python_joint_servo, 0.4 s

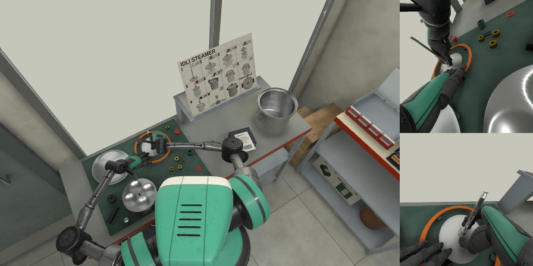R joints 71 27 -75 90 27 -76 103, 622 -48 33, 20 30 -93, 84 -54 0, 25, tips 14 27 124, 23 66 125, 6 68 125, -10 42 58, -22 41 53. L joints 75 43 -80 95 80 -54 -12, 528 83 8, -4 7 -100, -49 87 8, 28, tips 56 -104 74, 26 -141 101, 4 -153 101, -17 -145 98, -39 -120 88. Torso joints 230. Base. Camera -116 91 1252, 46 -28 -84, -52 -86 0
right.servo_j([1.246, 0.478, -1.311, 1.574, 0.473, -1.328, 1.805])
right.gripper.move(0.025)
right.move_thumb(0.014, 0.027, 0.124)
right.move_index(0.023, 0.066, 0.125)
right.move_middle(0.006, 0.068, 0.125)
right.move_ring(-0.010, 0.042, 0.058)
right.move_little(-0.022, 0.041, 0.053)
left.servo_j([1.317, 0.759, -1.389, 1.652, 1.396, -0.941, -0.215])
left.gripper.move(0.028)
left.move_thumb(0.056, -0.104, 0.074)
left.move_index(0.026, -0.141, 0.101)
left.move_middle(0.004, -0.153, 0.101)
left.move_ring(-0.017, -0.145, 0.098)
left.move_little(-0.039, -0.120, 0.088)
torso.move(0.230)
base.move(0.000, 0.000, 0.000)

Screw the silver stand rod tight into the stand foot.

right.servo_j([1.325, 0.622, -1.354, 1.454, 1.104, -0.803, 0.805])
right.gripper.move(0.027)
right.move_thumb(0.015, 0.026, 0.124)
right.move_index(0.023, 0.067, 0.125)
right.move_ring(-0.010, 0.040, 0.065)
right.move_little(-0.021, 0.039, 0.058)
left.servo_j([1.320, 0.754, -1.391, 1.645, 1.398, -0.949, -0.218])
left.gripper.move(0.026)
left.move_index(0.027, -0.143, 0.097)
left.move_middle(0.005, -0.149, 0.105)
left.move_ring(-0.018, -0.144, 0.098)
left.move_little(-0.040, -0.123, 0.085)
